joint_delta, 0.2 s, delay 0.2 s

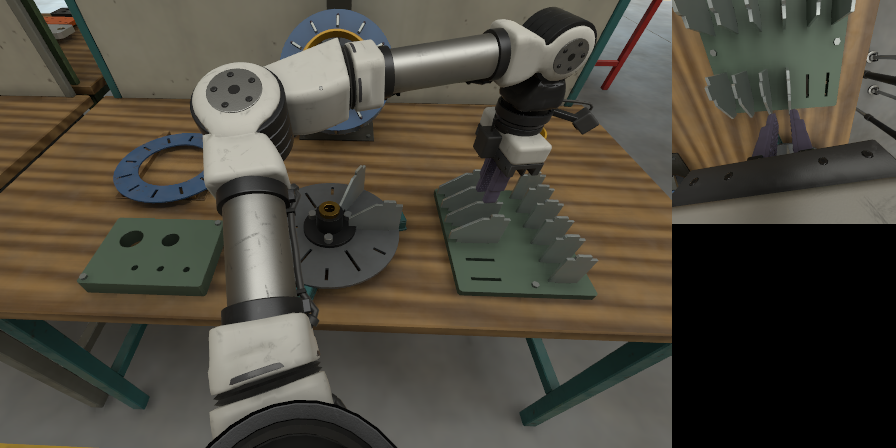R joints -4 110 83 97 69 95 4, 582 -370 135, 0 0 -100, -99 15 0, 18. Torso joints 550. Base. Camera 247 -20 501, 66 -18 -73, -26 -97 0

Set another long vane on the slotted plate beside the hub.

R535478519507524484549500
